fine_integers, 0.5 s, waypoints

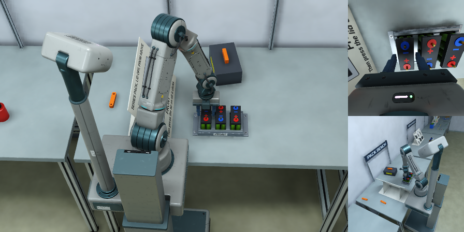R 355 -189 86, 0 0 -100, 4 -100 0, 52. Base. Camera -894 -258 1660, 61 10 -79, 10 -99 -5
35546,-18899,8552,-31372,-596,-6,5173,0,0,0

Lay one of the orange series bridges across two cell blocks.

36146,-14159,25063,-31442,-455,30,5173,-4,2,-1
